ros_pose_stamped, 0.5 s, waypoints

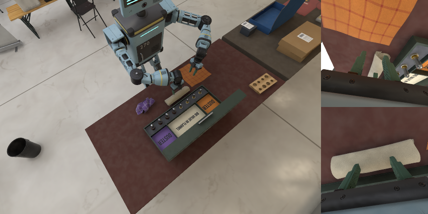R 497 -28 879, 0 0 -100, -1 100 0, 72. L 458 181 923, 0 -34 -94, 100 0 0, 40. Base. Camera 1061 -513 2036, -41 21 -89, 60 80 -9
right_pose: {position: {x: 0.4969, y: -0.0277, z: 0.8792}, orientation: {x: 0.004, y: -1.000, z: 0.000, w: 0.000}}
right_gripper: {position: 0.0720}
left_pose: {position: {x: 0.4583, y: 0.1808, z: 0.9228}, orientation: {x: 0.695, y: 0.697, z: -0.123, w: 0.122}}
left_gripper: {position: 0.0400}
base: {forward: 0.0000, left: 0.0000, turn_left: 0.000}

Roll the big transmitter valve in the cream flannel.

right_pose: {position: {x: 0.4813, y: -0.0272, z: 0.8599}, orientation: {x: 0.003, y: -1.000, z: 0.000, w: 0.001}}
left_pose: {position: {x: 0.4584, y: 0.1808, z: 0.9228}, orientation: {x: 0.695, y: 0.697, z: -0.123, w: 0.121}}
base: {forward: -0.0001, left: -0.0002, turn_left: 0.000}
